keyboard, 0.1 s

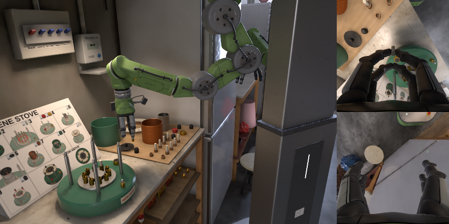R 472 316 1445, 0 100 0, -91 0 -41, 126, tips 18 -74 147, 18 74 147, -18 74 147, -18 -74 147. L -175 382 865, 1 100 0, 34 0 -94, 3, tips 18 10 146, 18 -9 147, -18 -5 145, -18 5 145. Base. Camera 542, -1 33 95, 100 4 0

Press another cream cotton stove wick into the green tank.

L> a12 r4 s16 x3
